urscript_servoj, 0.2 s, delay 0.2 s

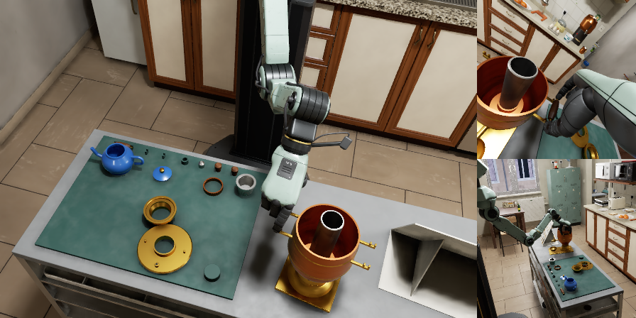R joints -26 37 92 -18 -95 24, 714 253 238, 1 0 -100, 100 -10 1, 40, tips 20 16 149, 20 95 150, 8 54 75, -14 52 68. Torso joints 691. Base. Camera 1274 298 1093, -61 -18 -77, -33 94 4
servoj([-0.4496, 0.6374, 1.6103, -0.3225, -1.6574, 0.4227])
rq_move(166)
set_thumb([0.020, 0.016, 0.149])
set_index([0.020, 0.095, 0.150])
set_middle([0.008, 0.054, 0.075])
set_ring([-0.014, 0.052, 0.068])
set_torso([0.691])
set_base([0.000, 0.000, 0.0000])

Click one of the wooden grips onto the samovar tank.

servoj([-0.4475, 0.6396, 1.5995, -0.3162, -1.6467, 0.4173])
rq_move(199)
set_thumb([0.021, 0.028, 0.148])
set_index([0.021, 0.084, 0.149])
set_middle([0.008, 0.053, 0.076])
set_base([0.000, 0.000, -0.0002])
